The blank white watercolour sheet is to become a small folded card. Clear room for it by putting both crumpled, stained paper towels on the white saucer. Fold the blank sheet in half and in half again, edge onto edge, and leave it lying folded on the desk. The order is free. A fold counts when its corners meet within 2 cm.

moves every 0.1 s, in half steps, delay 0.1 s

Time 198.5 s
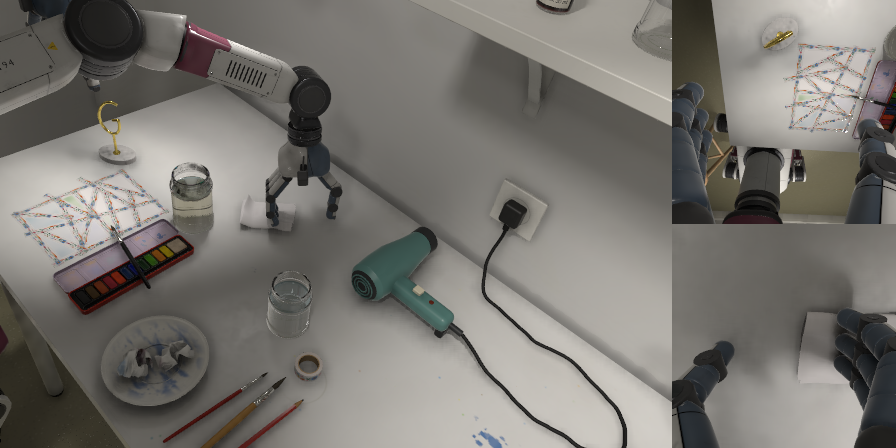C543 R506678444507598481401506491088t500446645i523552647m500552646r477553646e430596433 L402627468500600500571500430126t500576645i523426647m500426647r477426647e336568511

R501508498504504498500r500498502
R500498493507508500500r500497502
R500486486513510502500m500499501e502462487
R500474483517506500500e500444483
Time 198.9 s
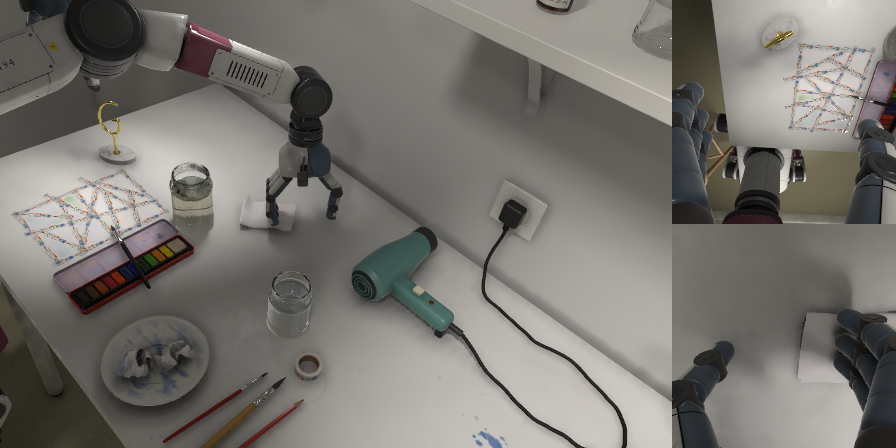C543 R506677443504599486400504496088t500446645i523552647m500552647r477552647e431593431 L402627468500600500571500430126t500576645i523426647m500426647r477426647e336568511

R492464477518502498500
R478456472518500498500
R463460472513500499500
R452470474507500500500m500501499r500501499
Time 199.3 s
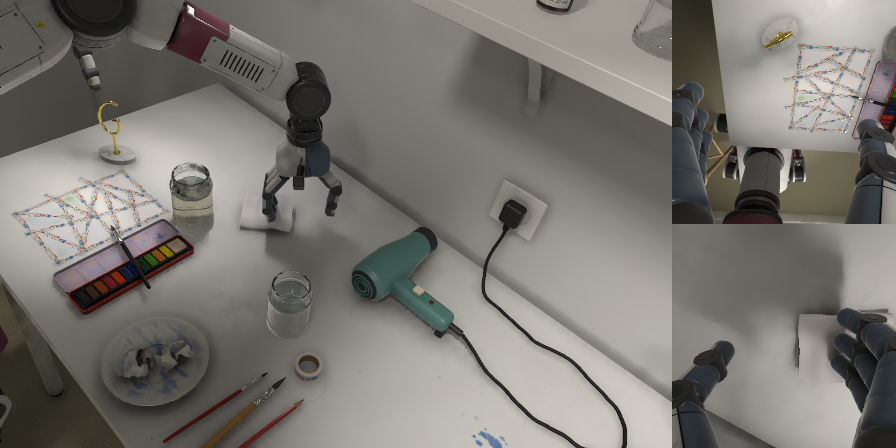C543 R503670439505600498400505497087t500446645i523552647m500551647r477550648e427577429 L402627468500600500571500430126t500576645i523426647m500426647r477426647e336568511

R452480478
R458488483r500502499
R472494491
R489498495
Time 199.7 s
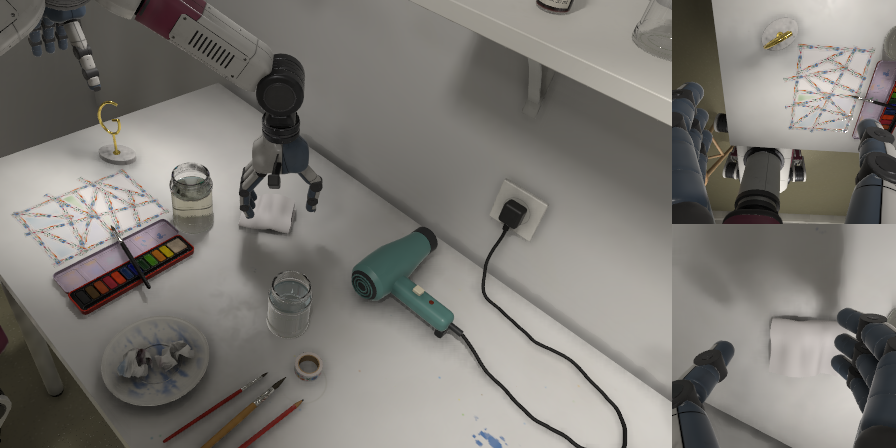C543 R494666434505600500400505497088t500446645i523552647m500552646r477551647e421569429 L402627468500600500571500430126t500576645i523426647m500426647r477426647e336568511

hold
R500502500
hold
R498498499
R496480495
